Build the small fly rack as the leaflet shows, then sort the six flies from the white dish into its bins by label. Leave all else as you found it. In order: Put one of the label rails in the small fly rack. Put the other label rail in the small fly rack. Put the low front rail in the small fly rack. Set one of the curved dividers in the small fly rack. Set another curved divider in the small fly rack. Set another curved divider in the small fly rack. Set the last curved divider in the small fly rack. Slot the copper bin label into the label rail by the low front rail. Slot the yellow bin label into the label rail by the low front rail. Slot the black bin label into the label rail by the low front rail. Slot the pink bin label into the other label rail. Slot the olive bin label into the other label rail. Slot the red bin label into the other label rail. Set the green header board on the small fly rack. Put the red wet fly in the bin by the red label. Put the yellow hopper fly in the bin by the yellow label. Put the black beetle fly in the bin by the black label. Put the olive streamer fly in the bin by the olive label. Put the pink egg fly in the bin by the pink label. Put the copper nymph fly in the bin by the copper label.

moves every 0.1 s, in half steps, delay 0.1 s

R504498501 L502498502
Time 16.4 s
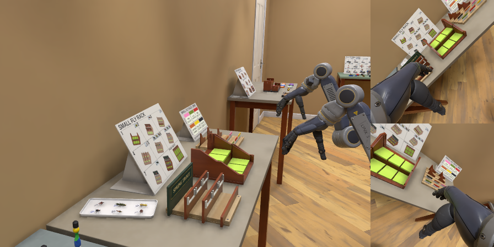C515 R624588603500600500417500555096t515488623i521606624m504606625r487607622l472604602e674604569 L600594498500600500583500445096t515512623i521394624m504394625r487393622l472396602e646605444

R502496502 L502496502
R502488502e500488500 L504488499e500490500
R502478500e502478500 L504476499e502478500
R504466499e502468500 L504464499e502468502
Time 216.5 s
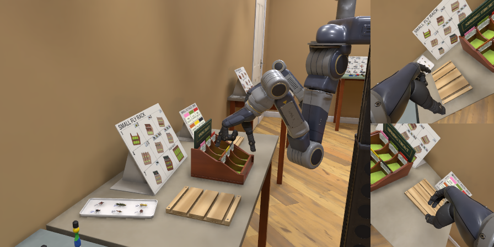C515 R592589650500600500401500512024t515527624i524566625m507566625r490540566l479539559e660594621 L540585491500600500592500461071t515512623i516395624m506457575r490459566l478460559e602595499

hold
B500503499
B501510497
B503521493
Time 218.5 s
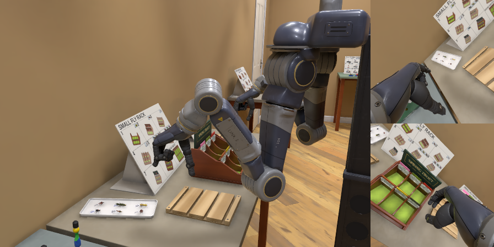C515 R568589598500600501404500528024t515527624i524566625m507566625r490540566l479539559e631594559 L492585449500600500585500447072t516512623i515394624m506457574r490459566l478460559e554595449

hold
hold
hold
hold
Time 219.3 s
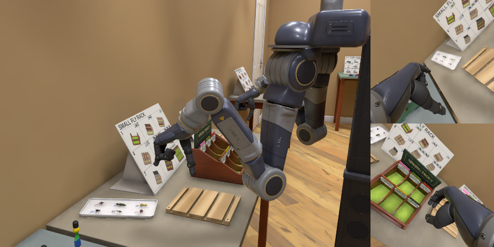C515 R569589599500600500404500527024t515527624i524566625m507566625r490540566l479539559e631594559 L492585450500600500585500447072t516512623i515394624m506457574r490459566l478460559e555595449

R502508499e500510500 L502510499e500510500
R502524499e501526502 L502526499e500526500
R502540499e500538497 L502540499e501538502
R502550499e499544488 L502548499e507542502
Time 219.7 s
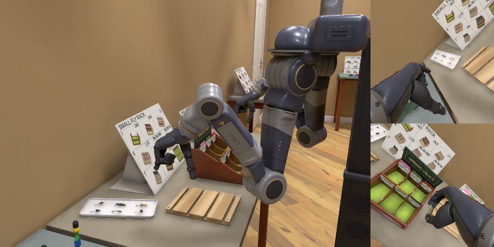C515 R569593599500600500404500527024t515527624i524566625m507566625r490540566l479539559e631597559 L492589450500600500585500447072t516512623i515394624m506457574r490459566l478460559e555597449

R502548499e498544491 L502546499e507542502
R502542499e499540498 L502540499e501540502
R502538499e501540502 L503538500e500540500
R502530499e501538512 L503530500e492538496
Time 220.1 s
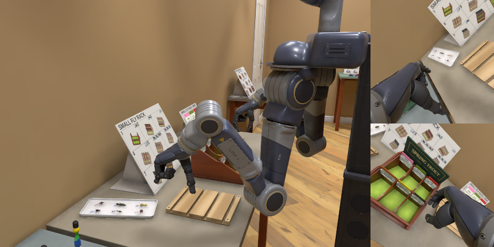C515 R569605599500600500404500528024t515527624i524566625m507566625r490540566l479539559e631609557 L492601450500600500585500447072t516512623i515394624m506457574r490459566l478460559e556609449

R502514499e502526519 L502516499e486526495
L502502499
hold
hold
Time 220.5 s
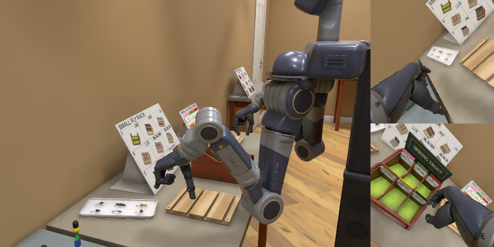C515 R569607599500600500404500527024t515527624i524566625m507566625r490540566l479539559e631612560 L492602450500600500585500447072t516512623i515394624m506457574r490459566l478460559e554612449

hold
hold
hold
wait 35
R506490505 L494494505500502500500t500492502i500503501
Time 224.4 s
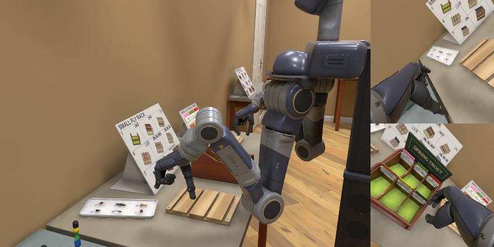C515 R569607599500600500404500527024t515527624i524566625m507566625r490540566l479539559e631612559 L492602450500600500585500447072t516512623i515394624m506457574r490459566l478460559e554612449

R510478517500498500500 L482490513500504500500t500484501i500511501
R519468538500496500500 L460498530500508500500t500483498i500511501
R530462560500494500500 L438512544501512502500t500488494i500513497
R539460578500494500500 L425524553501514502500t500490488i500513489
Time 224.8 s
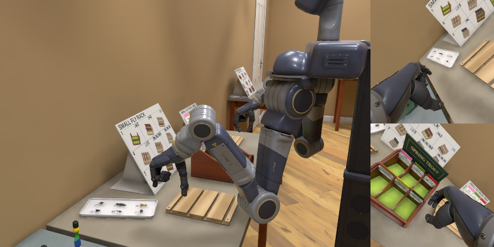C515 R571602603500600500403500526024t515527624i524566625m507566625r490540566l479539559e632610567 L487602453500600500583500444052t516498624i515405625m506457574r490459566l478460559e550611448

R545464586500492500500 L422532556501514502500t500490485i500514483
R544466589500492500500e534456569 L420534557501514502500t501488488i501511486
R541468592501492502500e554444569 L420536557501514504500t501487493i501510493
R543472590500492500500e555440561 L422536556501514504500i502510499
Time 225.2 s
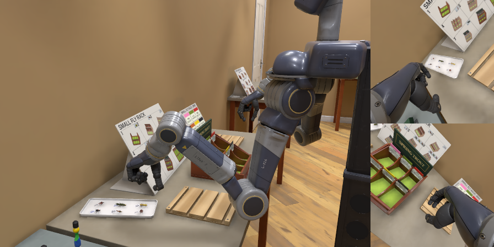C515 R579594622500600500402500520024t515527624i524566625m507566625r490540566l479539559e638601583 L470608466501600501576500435030t516484609i516423609m506457574r490459566l478460559e543609449

R546476588500492500500e535446551 L425536556502516503500t501490500i502512500
R542482583501494502500e518456541 L423536557502516503500i501505500
R536490575501494502500 L419536558502514503500i500505500
R525500551 L419536558502514503500t500501500i500501500
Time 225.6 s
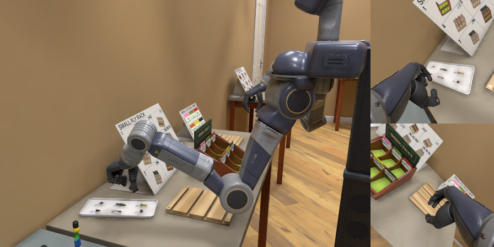C515 R590589644500600500401500514024t515527624i524566625m507566625r490540566l479539559e647588597 L450618480500600502567501426010t518471607i518435608m506457574r490459566l478460559e530603451

R514508525500498500500 L420538557501514504500t499504499i500505499m500500499r500500499l501500499
R508506507 L421538554501514504500t500501500i500502500m500500501r500501500l501501500
L422538553502514503500t500499499i500502499m500500501
L430544547502514503500t501493498i501505498m500500498r500500498l500500499
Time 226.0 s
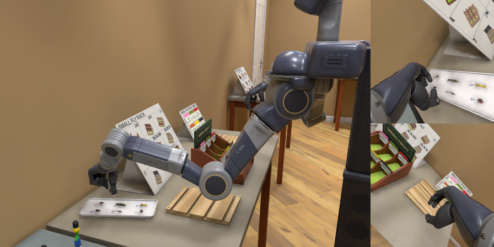C515 R592590650500600500401500512024t515527624i524566625m507566625r490540566l479539559e647586598 L432626493500600502558502419010t517472607i518438608m506457574r490460566l479461559e517592456

R500500497 L445546536502510503500t500499500i500501500m500499500r500499500l500499500
L473540520t500496499i500503499m500500499r500499499l500500499
L495530506500502503500t500500501i500497501m500500502r500500501l500500501
L503516498
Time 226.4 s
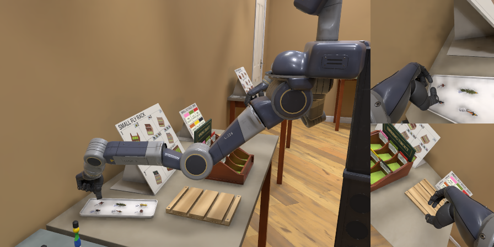C515 R592591650500600500401500512024t515527624i524566625m507566625r490540566l479539559e647587597 L423635500500600503553503415006t518469606i518440607m506456573r490459565l479461559e510585459

hold
hold
L500500497
hold
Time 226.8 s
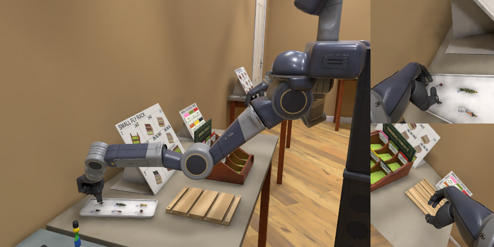C515 R592590649500600500401500512024t515527624i524566625m507566625r490540566l479539559e647587597 L423637500499600503553503415006t518468606i518438608m506457575r490460566l479461559e510585460

hold
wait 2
R500498497
R499498496
hold
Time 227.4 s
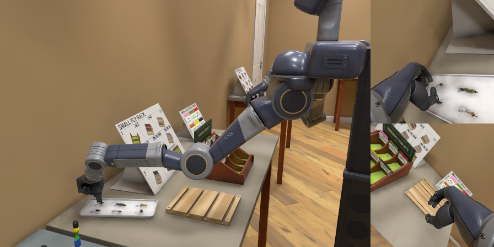C515 R592590649500600500401500512024t515527624i524566625m507566625r490540566l479539559e647587597 L423637500498600503553503415006t518468606i518438608m506457575r490460566l479461559e510585460

R500498497
hold
hold
L508502501504500502500
L512508503
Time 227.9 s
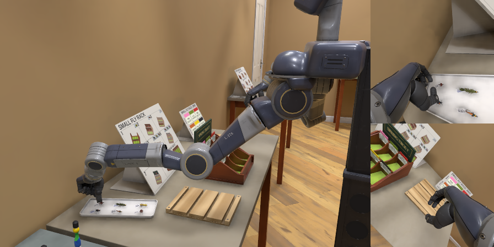C515 R592590649500600500401500512024t515527624i524566625m507566625r490540566l479539559e647587597 L423637501498600503553503415006t518468606i518438608m506457575r490460566l479461559e510585460

L515520504504498502500
L514526505505498504500
L508526501
L503518500500500500500
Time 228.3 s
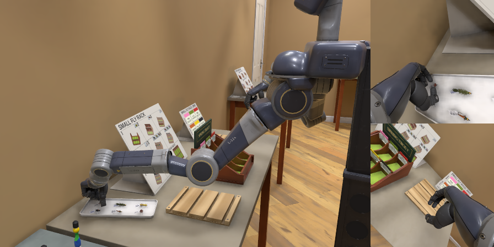C515 R592590649500600500401500512024t515527624i524566625m507566625r490540566l479539559e647587597 L426642502496600506553507416006t518468606i518438608m506457575r490460566l479461559e514589459

L500510497496500498500
L504504495495500496500
L504502495496500498500
L503502498
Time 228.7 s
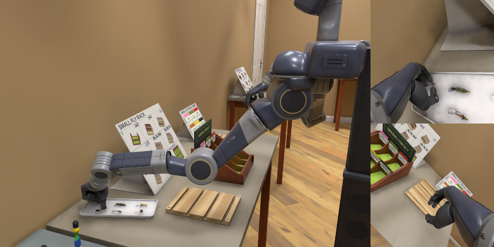C515 R592590649500600500401500512024t515527624i524566625m507566625r490540566l479539559e647587597 L426644501498600503554504416006t518468606i518438608m506457575r490460566l479461559e513589460

hold
Lt500496500i500504500
Lt500495500i500505500
Li500505500
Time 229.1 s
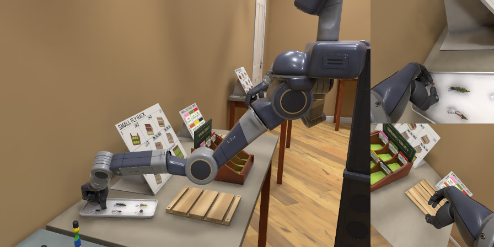C515 R592590649500600500401500512024t515527624i524566625m507566625r490540566l479539559e647587597 L426644501498600503554504416003t518466606i518439608m506457575r490460566l479461559e513589460

Li501505500
Lt500502499i500501499m500500499
Lt500500498i500502498m500500497r500500498l500500498
Lr500500497
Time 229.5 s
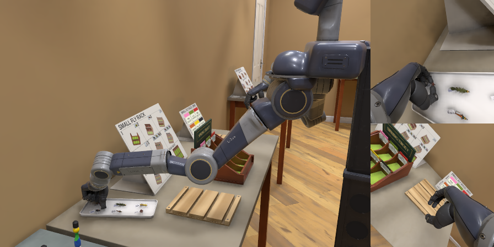C515 R592590649500600500401500512024t515527624i524566625m507566625r490540566l479539559e647587597 L426644501498600503553504416001t518466605i518443607m506457573r490460565l479461559e513589460

Lt500497499i500502499m500500497l501500497
Lm500500497r500500497
Li500502500m500500497r500500497l501499498
Li500503500m500500497l500500498
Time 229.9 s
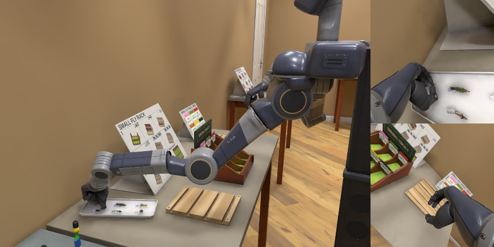C515 R592590649500600500401500512024t515527624i524566625m507566625r490540566l479539559e647587597 L426645501498600503554504416000t518465605i519443607m506457569r491460561l479460556e513589460

Lm500500497r499499498l500500498
Ll500499498
Lt501497500i501503499m500499498r500499499
hold
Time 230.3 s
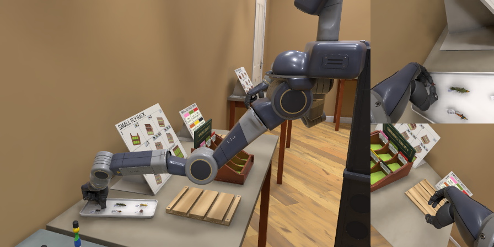C515 R592590649500600500401500512024t515527624i524566625m507566625r490540566l479539559e647587597 L426644501498600503554504416000t518465606i519443608m506456566r490459559l479459554e513589460

L503502498
hold
hold
L502494499
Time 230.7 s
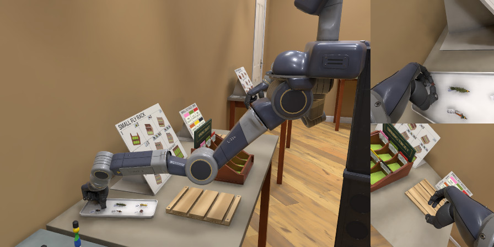C515 R592590649500600500401500512024t515527624i524566625m507566625r490540566l479539559e647587597 L426644501498600503554504416000t518464606i519443608m506456566r490459559l479459553e513589460

L502486499
L500470497
L500454497
L501430494
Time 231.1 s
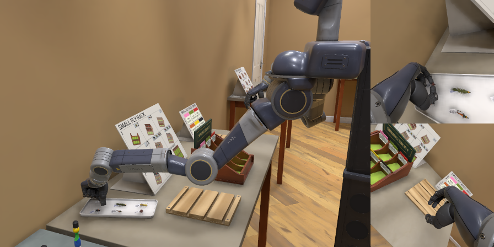C515 R592590649500600500401500512024t515527624i524566625m507566625r490540566l479539559e647587597 L426640501498600503554504416000t518464606i519443608m506456566r490459559l479459553e514589460

L501410494
L508400497500502500500
L520400500
L540408507499506498500e498498491
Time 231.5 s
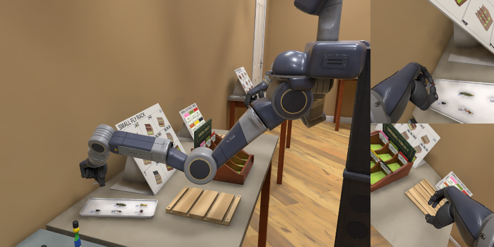C515 R592590649500600500401500512024t515527624i524566625m507566625r490540566l479539559e647587597 L428618501497600503553504415000t518464606i519443608m506456566r490459559l479459553e512588458

L562422516499512498500
L581442522502514499500
L594460525500516497500
L598474524499518498500
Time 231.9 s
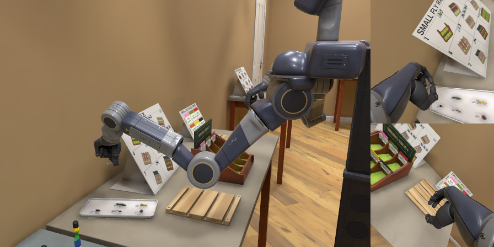C515 R592590649500600500401500512024t515527624i524566625m507566625r490540566l479539559e647587598 L442605505498600503546504411000t518464606i519443608m506456566r490459559l479459553e515590457

L600482523499518498500
L601486525500518497500
L602488529500518497500
L601490532499518498500
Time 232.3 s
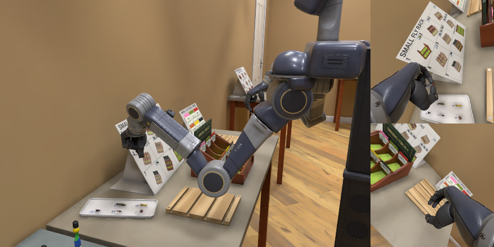C515 R592590649500600500401500512024t515527624i524566625m507566625r490540566l479539559e647587598 L463601510498600503534503406000t518464606i519443608m506456566r490459559l479459553e523598458

L600492533499520498500
L600494537500520497500
L600494543500518497500
L596494548499520498500
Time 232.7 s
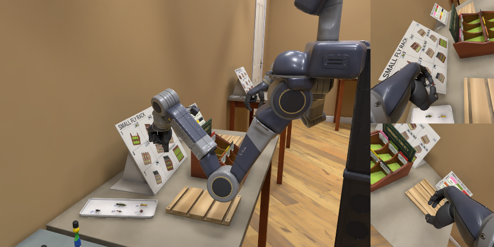C515 R592590649500600500401500512024t515527624i524566625m507566625r490540566l479539559e647587598 L485599519499600502520503402000t518464606i519443608m506456566r490459559l479459553e530603460

L591494552499520498500
L583492555499518498500
L577490560500518500500
L576488565500520500500
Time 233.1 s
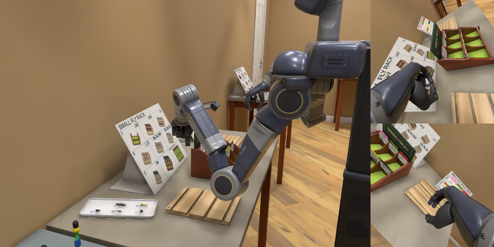C515 R592590649500600500401500512024t515527624i524566625m507566625r490540566l479539559e647587598 L505597531499600501506501400000t518464606i519443608m506456566r490459559l479459553e534604464

L574488569502520499500
L569488576502518499500
L564488579500518500500
L558488584500516500500
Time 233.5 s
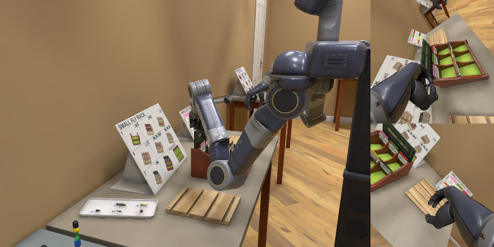C515 R592590649500600500401500512024t515527624i524566625m507566625r490540566l479539559e647587598 L521595548500600501491501400000t518464606i519443608m506456566r490459559l479459553e532602472

L552490586502516499500
L547490587502518499500
L546490588500518500500
L550496590500516500500
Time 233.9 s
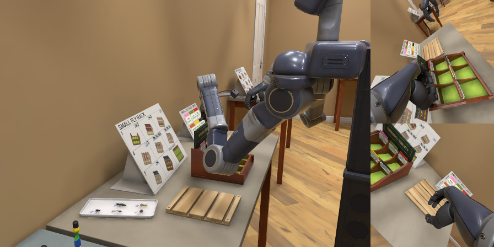C515 R592590649500600500401500512024t515527624i524566625m507566625r490540566l479539559e647587598 L532593568500600500478500402000t518464606i519443608m506456566r490459559l479459553e530595485

L550504590502516499500
L549514586502516499500
L543528575503516500500
L531552552503512500500
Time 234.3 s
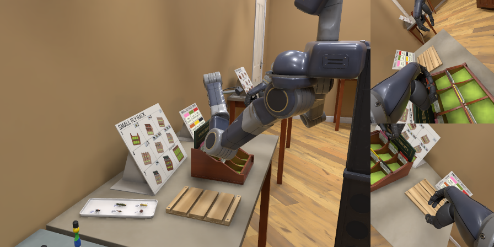C515 R592590649500600500401500512024t515527624i524566625m507566625r490540566l479539559e647587597 L543595588500600499466499406000t518464606i519443608m506456566r490459559l479459553e531586499

L518570527503506500500
L507580510
L500578500
L501558494e504518482
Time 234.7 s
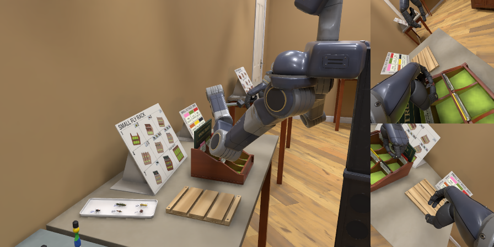C515 R592590649500600500401500512024t515527624i524566625m507566625r490540566l479539559e647587597 L547613594500600499462500408000t518464606i519443608m506456566r490459559l479459553e536590499

L502536496
L502516496
L502504496
hold
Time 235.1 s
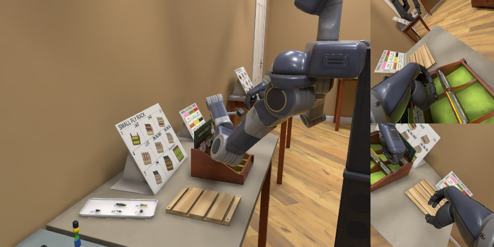C515 R592590649500600500401500512024t515527624i524566625m507566625r490540566l479539559e647587597 L547618594500600500462500407000t518464606i519443608m506456566r490459559l479459553e536591497

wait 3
L500498497
hold
hold
L499504496
L499512496
L500522497
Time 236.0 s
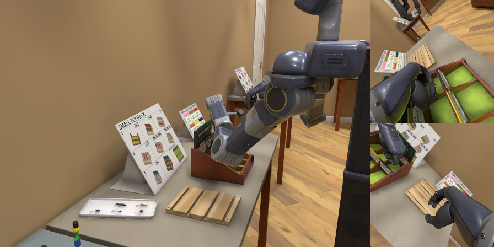C515 R592590649500600500401500512024t515527624i524566625m507566625r490540566l479539559e647587597 L547619594500600500462500407000t518464606i519443608m506456566r490459559l479459553e537592497

L502526499
L502522499
L500514497r500499499
L500508497t500499500i500501500r500500499
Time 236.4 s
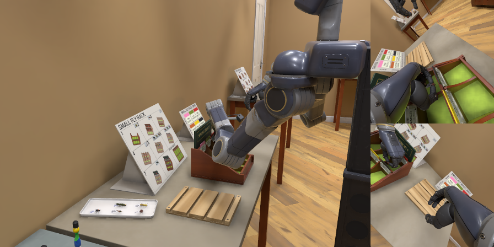C515 R592590649500600500401500512024t515527624i524566625m507566625r490540566l479539559e647587597 L547624594500600500462500407000t518464606i519443608m506456566r490459559l479459553e538593496

Lt500501500i500499500r500501500
L502500496t500502500i500498500r500500501
Lt500504501i500497499
hold
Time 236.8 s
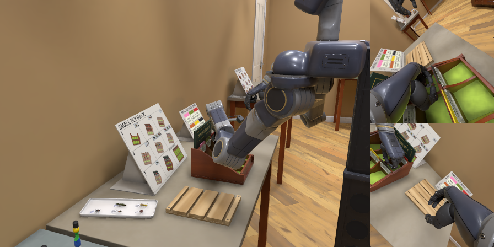C515 R592590649500600500401500512024t515527624i524566625m507566625r490540566l479539559e647587597 L547625594500600500462500407003t518466607i519442608m506456566r491459559l479459553e538593496

Lt500501500i499497500m500500502r500501502l500500502
Lm500501504r500500502l500501502
Lt500499499r500500502
Lm500500504r500500502l500500502
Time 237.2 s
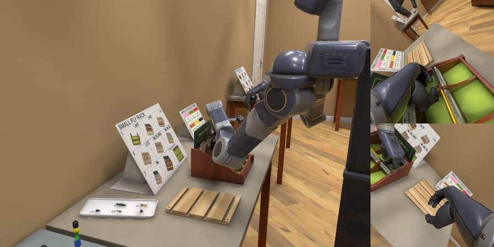C515 R592590649500600500401500512024t515527624i524566625m507566625r490540566l479539559e647587597 L547625594500600500462500407005t518468607i518438608m506456569r491459561l479460555e538593496

Lm500500504r500501503l500500502
hold
Lm500500502r499500502l500500502
Lm500500502r499500502
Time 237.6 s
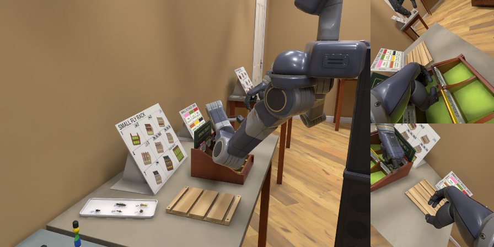C515 R592590649500600500401500512024t515527624i524566625m507566625r490540566l479539559e647587597 L547625594500600500462500407005t518467606i518438608m506457573r490460564l478460557e538593496

hold
L500496497r500500501l500501501
L500486497
L500472497
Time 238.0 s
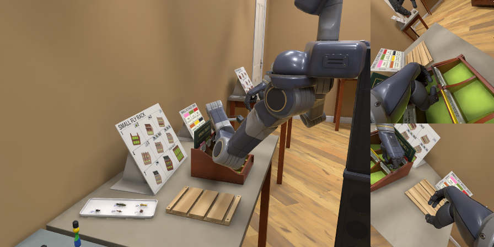C515 R592590649500600500401500512024t515527624i524566625m507566625r490540566l479539559e647587597 L547624594500600500462500407005t518467606i518438608m506457574r490460566l478460559e538593496

L499450498l501500501
L499430498
L499412496
L499404488500498500500t500501500i500499500
